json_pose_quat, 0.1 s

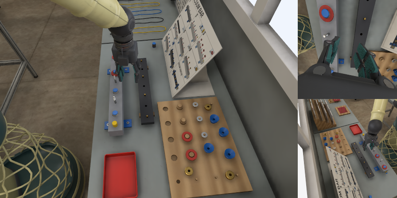R 697 -189 120, 1 0 -100, 77 -64 0, 51. Camera 485 -692 668, 31 52 -80, 84 -54 -3
{"arm": {"position": [0.697, -0.189, 0.120], "rotation": [0.000, -0.906, -0.424, -0.004], "gripper": 0.051}}

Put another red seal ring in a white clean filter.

{"arm": {"position": [0.708, -0.242, 0.115], "rotation": [0.000, -0.911, -0.412, -0.004]}}
